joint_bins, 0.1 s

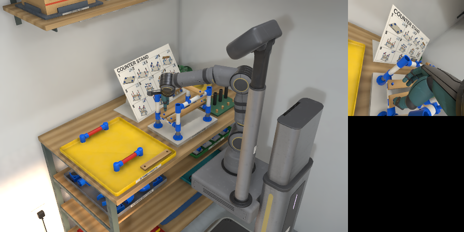R joints -24 -2 -2 111 -40 62 87, 448 56 188, 2 0 -100, 67 -74 1, 39, tips 13 13 104, 18 65 105, 3 65 105. Torso joints 460. Base. Camera -541 1062 1097, 56 -60 -57, -73 -68 0

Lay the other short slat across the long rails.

124 126 133 134 129 123 124 125 128 128 128 128 128 128 128 128 128 128 128 128 128
